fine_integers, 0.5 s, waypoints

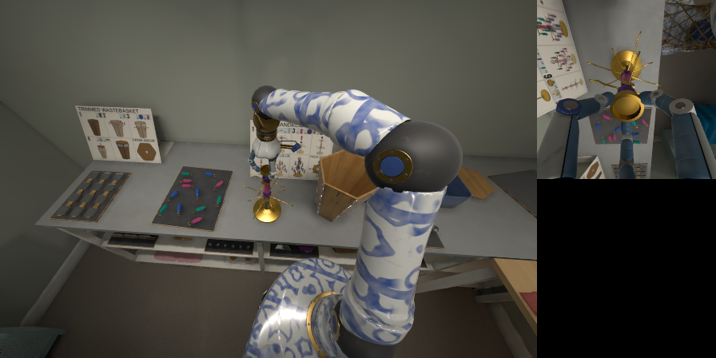R 405 326 1122, -1 0 -100, -95 31 1, 41, tips 0 -28 146, 25 14 146, -25 15 146. Base. Head 20 52. Camera 11 177 1607, 58 21 -79, 34 -94 0
40468,32616,112211,18447,-25394,-107,4091,0,-2770,14605,2483,1399,14594,-2500,1504,14623,0,0,0,3480,9082

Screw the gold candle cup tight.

40468,32614,112280,3207,-31229,-86,2609,0,-1728,14289,1280,718,14130,-1289,738,14144,-2,-3,0,3475,9083
